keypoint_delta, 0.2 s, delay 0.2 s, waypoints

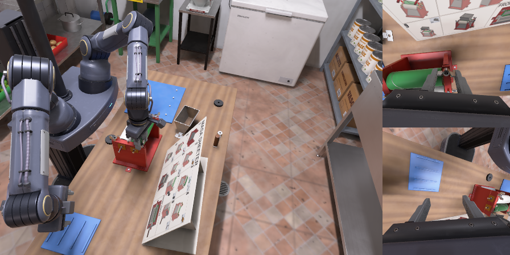R -304 728 322, -3 91 42, -7 -42 90, 72. L -131 772 617, 0 100 0, -40 0 -92, 39. Base. Camera 933, 6 73 68, 100 -8 0

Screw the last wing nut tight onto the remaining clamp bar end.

R499500501501501499501502500 L500500500493500517507500483 B500500500
